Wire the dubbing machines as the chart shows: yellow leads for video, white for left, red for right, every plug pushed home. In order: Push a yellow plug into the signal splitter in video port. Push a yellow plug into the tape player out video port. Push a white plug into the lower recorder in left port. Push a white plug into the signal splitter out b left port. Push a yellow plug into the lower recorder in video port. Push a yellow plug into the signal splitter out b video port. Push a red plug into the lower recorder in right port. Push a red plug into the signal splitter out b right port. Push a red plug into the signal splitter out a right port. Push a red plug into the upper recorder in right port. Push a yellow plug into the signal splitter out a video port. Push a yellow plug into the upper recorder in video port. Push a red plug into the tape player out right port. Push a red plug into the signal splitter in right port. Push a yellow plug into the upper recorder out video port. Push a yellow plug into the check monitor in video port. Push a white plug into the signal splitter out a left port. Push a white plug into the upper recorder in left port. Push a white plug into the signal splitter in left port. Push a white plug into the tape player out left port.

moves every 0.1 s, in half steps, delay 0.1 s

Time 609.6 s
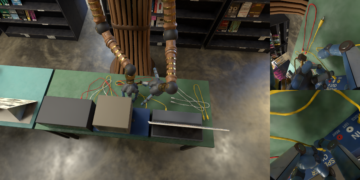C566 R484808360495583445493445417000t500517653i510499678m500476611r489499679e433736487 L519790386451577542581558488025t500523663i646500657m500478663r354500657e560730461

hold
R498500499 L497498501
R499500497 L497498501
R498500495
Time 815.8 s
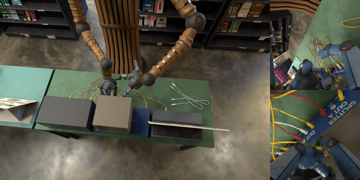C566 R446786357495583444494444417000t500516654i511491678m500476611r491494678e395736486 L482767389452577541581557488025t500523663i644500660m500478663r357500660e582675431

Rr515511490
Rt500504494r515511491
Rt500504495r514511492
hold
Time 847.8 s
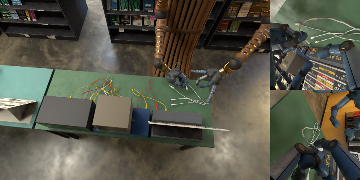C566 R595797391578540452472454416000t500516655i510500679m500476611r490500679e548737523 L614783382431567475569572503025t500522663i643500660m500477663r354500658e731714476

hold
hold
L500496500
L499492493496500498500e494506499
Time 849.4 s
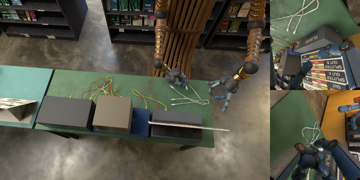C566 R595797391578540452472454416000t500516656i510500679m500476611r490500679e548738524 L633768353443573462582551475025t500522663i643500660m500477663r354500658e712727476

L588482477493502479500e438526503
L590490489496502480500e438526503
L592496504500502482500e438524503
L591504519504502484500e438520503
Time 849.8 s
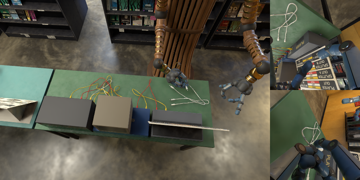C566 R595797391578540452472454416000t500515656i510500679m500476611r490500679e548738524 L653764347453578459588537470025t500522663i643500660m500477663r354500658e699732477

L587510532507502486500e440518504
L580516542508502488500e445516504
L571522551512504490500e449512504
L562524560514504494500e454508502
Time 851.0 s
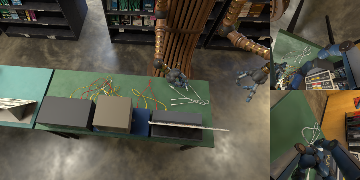C566 R595797391578540452472454416000t500515656i510500679m500476611r490500679e548737524 L689776378458588479589534470025t500522663i643500660m500477663r354500658e667739480

L500502509
L498500504
hold
hold
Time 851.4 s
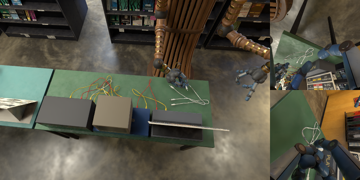C566 R595797391578540452472454416000t500515656i510500679m500476611r490500679e548737524 L689777381458589481588536470025t500522663i643500660m500477663r354500658e666739481

hold
hold
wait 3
R505478494496500500500
R512456486492502498500
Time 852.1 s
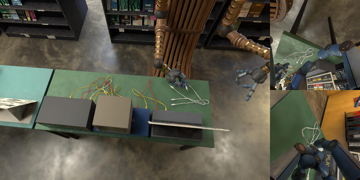C566 R595797391578540452472454416000t500516655i510500679m500476611r490500679e548737524 L689777381458589481588536470025t500522663i643500660m500477663r354500658e667739481

R515442479489502499500
R518434478487502498500 L498496504500502500500
R516426477486504497500
R517424479486504497500 L499498502500500500500
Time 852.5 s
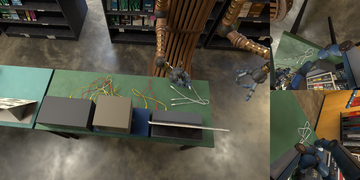C566 R599785386578536448471448420000t500515656i510500679m500476611r490500679e548737524 L689777381458589481588536470025t500522663i643500660m500477663r354500658e667739481

R518426482486502497500
R519426485486502497500
R518424487484502496500
R519424489484502496500
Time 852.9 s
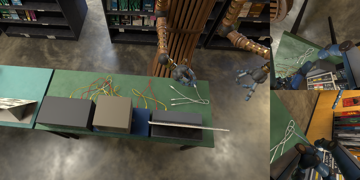C566 R603769381577530443469440426000t500516656i510500679m500476611r490500679e548737525 L689777381458589482588536470025t500522663i643500660m500477663r354500658e667739481

R519424489487500496500
R517424488487500496500
R515426487487500496500
R516428490487500496500
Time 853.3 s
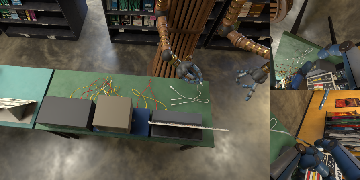C566 R607752378577522440467434433000t500516655i510500679m500476611r490500679e548737524 L689777381458589482588536470025t500522663i643500660m500477663r354500658e667739481

R516426490487502496500
R515426492486502497500
R513426496486500497500
R513424497487500496500
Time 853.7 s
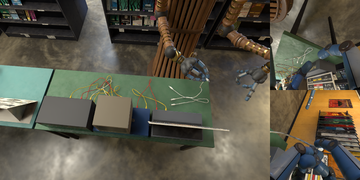C566 R611736375577514438465428440000t500516656i510500679m500476611r490500679e548738522 L689777381458589482588536470025t500522663i643500660m500477663r354500658e667739481

R513422496488500496500 L496498503
R513422496488500496500
R513422497487500496500
R513422497487500496500
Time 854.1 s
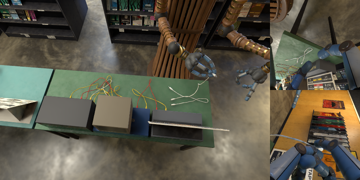C566 R614719374577507437463424447000t500515656i510500679m500476611r490500679e547738519 L689777381458589482588536470025t500522663i643500660m500477663r354500658e667739481

R513428497487502498500
R510438498490502497500
R504462502493500496500
hold
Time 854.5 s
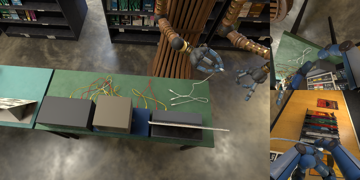C566 R618703373577500436461420453000t500516656i510500679m500476611r490500679e546739514 L689777381458589482588536470025t500522663i643500660m500477663r354500658e667739481

hold
hold
hold
hold
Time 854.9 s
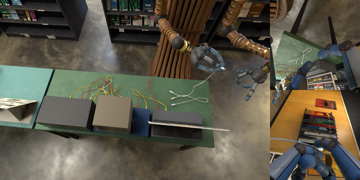C566 R618701373577499436461420455000t500516655i510500679m500476611r490500679e546739514 L689777381458589482588536470025t500522663i643500660m500477663r354500658e667739481

R498498504
hold
hold
R496498503
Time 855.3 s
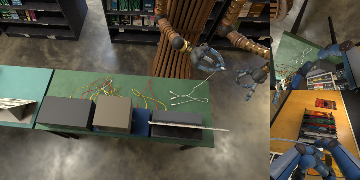C566 R618701373577499436461420455000t500515656i510500679m500476611r490500679e546739514 L689777381458589482588536470025t500522663i643500660m500477663r354500658e667739481

hold
hold
hold
R496482500
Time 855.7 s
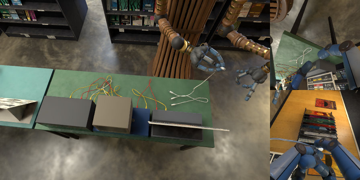C566 R617701373577499436461420455000t500516656i510500679m500476611r490500679e546739514 L689777381458589482588536470025t500522663i643500660m500477663r354500658e667739481

R493466496496500498500
R492456494
R490452493495498497500
R489450495495498497500
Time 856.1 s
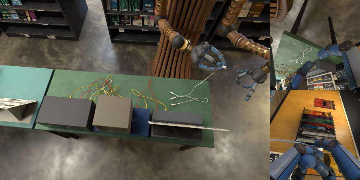C566 R617695372577497436460420456000t500516655i510500679m500476611r490500679e546739511 L689777381458589482588536470025t500522663i643500660m500477663r354500658e667739481

R489450495495500497500
R492448494493500496500
R495446493493498496500
R495448493495498497500
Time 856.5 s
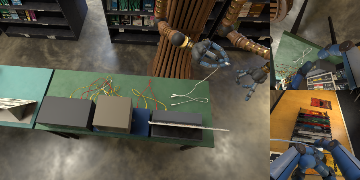C566 R615684370577493437459418459000t500516656i510500679m500476611r490500679e545740504 L689777381458589482588536470025t500522663i643500660m500477663r354500658e667739481

R492448494495500497500
R492448494495500497500
R492448494495500497500
R492448494493500496500
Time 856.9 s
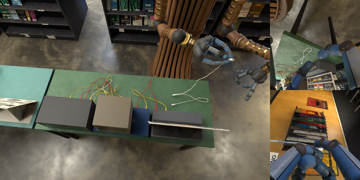C566 R614673367578489438458418462000t500515656i510500679m500476611r490500679e543740496 L689777381458589482588536470025t500522663i643500660m500477663r354500658e667739481

R491448496493498496500
R491448496495498497500
R491450496495500497500
R493456496495500497500
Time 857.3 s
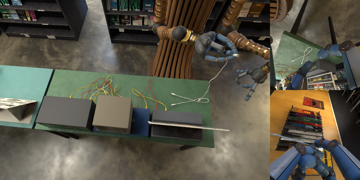C566 R613662365578485439457417465000t500516656i510500679m500476611r490500679e542739487 L689777381458589482588536470025t500522663i643500660m500477663r354500658e667739481

R494464499
R495478502498500499500
R496492503498500499500
hold
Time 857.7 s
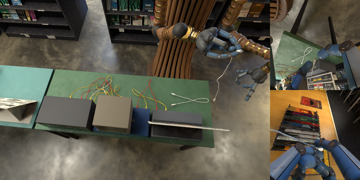C566 R612654364578483440456417467000t500516655i510500679m500476611r490500679e541738481 L689777381458589482588536470025t500522663i643500660m500477663r354500658e667739481

hold
hold
hold
hold
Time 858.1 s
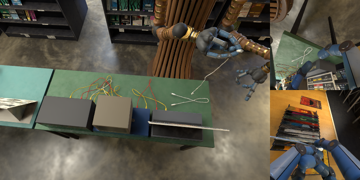C566 R612654364578482440456417467000t500515656i510500679m500476611r490500679e541738481 L689777381458589482588536470025t500522663i643500660m500477663r354500658e667739481

hold
hold
hold
hold
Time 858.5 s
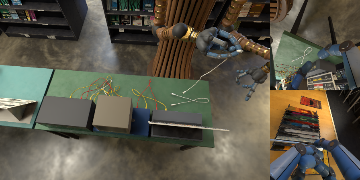C566 R612654364578482440456417467000t500516656i510500679m500476611r490500679e541738481 L689777381458589482588536470025t500522663i643500660m500477663r354500658e667739481

hold
hold
hold
hold
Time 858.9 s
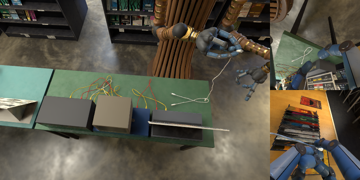C566 R612654364578482440456417467000t500516655i510500679m500476611r490500679e541738481 L689777381458589482588536470025t500522663i643500660m500477663r354500658e667739481

hold
hold
hold
hold
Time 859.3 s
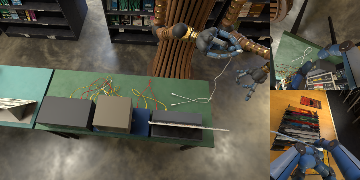C566 R612654364578482440456417467000t500516656i510500679m500476611r490500679e541738481 L689777381458589482588536470025t500522663i643500660m500477663r354500658e667739481

hold
hold
hold
hold
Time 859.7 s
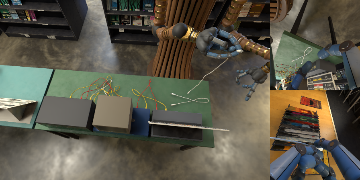C566 R612654364578482440456417467000t500515656i510500679m500476611r490500679e541738481 L689777381458589482588536470025t500522663i643500660m500477663r354500658e667739481

hold
hold
hold
hold
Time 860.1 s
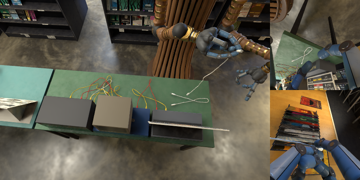C566 R612654364578482440456417467000t500516656i510500679m500476611r490500679e541738481 L689777381458589482588536470025t500522663i643500660m500477663r354500658e667739481

hold
hold
hold
hold
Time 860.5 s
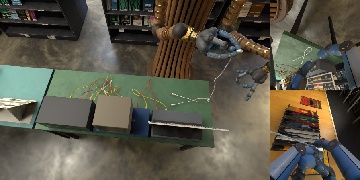C566 R612654364578482440456417467000t500516655i510500679m500476611r490500679e541738481 L689777381458589482588536470025t500522663i643500660m500477663r354500658e667739481

hold
hold
hold
hold
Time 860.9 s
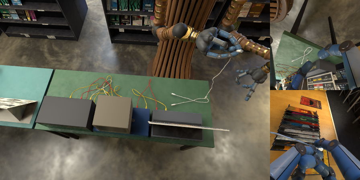C566 R612654364578482440456417467000t500515656i510500679m500476611r490500679e541738481 L689777381458589482588536470025t500522663i643500660m500477663r354500658e667739481

hold
hold
hold
hold
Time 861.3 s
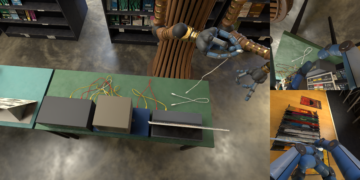C566 R612654364578482440456417467000t500516656i510500679m500476611r490500679e541738481 L689777381458589482588536470025t500522663i643500660m500477663r354500658e667739481

hold
hold
hold
hold
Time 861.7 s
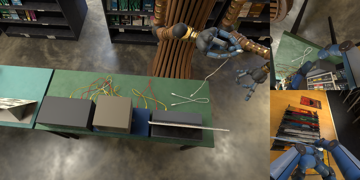C566 R612654364578482440456417467000t500516655i510500679m500476611r490500679e541738481 L689777381458589482588536470025t500522663i643500660m500477663r354500658e667739481

hold
hold
hold
hold
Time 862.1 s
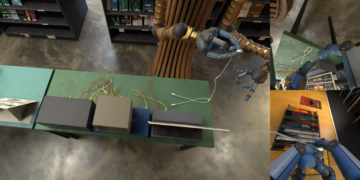C566 R612654364578482440456417467000t500516656i510500679m500476611r490500679e541738481 L689777381458589482588536470025t500522663i643500660m500477663r354500658e667739481

hold
hold
hold
hold
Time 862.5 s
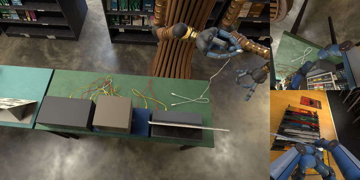C566 R612654364578482440456417467000t500515656i510500679m500476611r490500679e541738481 L689777381458589482588536470025t500522663i643500660m500477663r354500658e667739481

R492498516
R486498529502500501500
R482498536
R482498536502500501500
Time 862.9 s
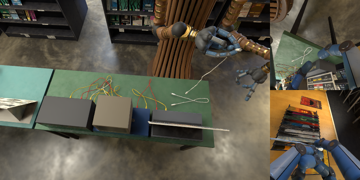C566 R610654367578483440456417467000t500516656i510500679m500476611r490500679e541739483 L689777381458589482588536470025t500522663i643500660m500477663r354500658e667739481

R483498534502498501500
R485498530502498501500
R485500530502500501500
R485500530502500501500
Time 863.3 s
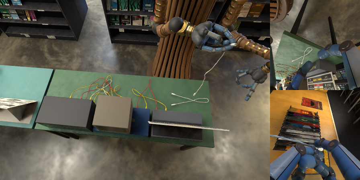C566 R607654374578485440457417465000t500516655i510500679m500476611r490500679e542739489 L689777381458589482588536470025t500522663i643500660m500477663r354500658e667739481

R484500532
R486498533502498501500
R484498532
R485500530502500501500
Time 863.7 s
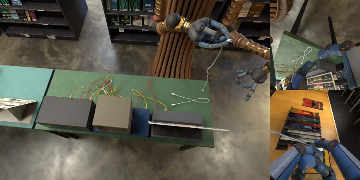C566 R604655381578486440457417464000t500515656i510500679m500476611r490500679e542740495 L689777381458589482588536470025t500522663i643500660m500477663r354500658e667739481

R487500522502500501500
R491500513
hold
hold
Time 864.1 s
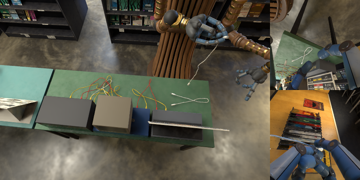C566 R602655385579487439458417463000t500516656i510500679m500476611r490500679e543740499 L689777381458589482588536470025t500522663i643500660m500477663r354500658e667739481

R499498502
hold
hold
hold
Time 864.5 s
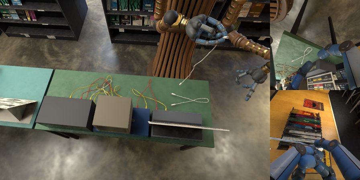C566 R602655385579487440458417463000t500516655i510500679m500476611r490500679e543740499 L689777381458589482588536470025t500522663i643500660m500477663r354500658e667739481

hold
hold
hold
hold
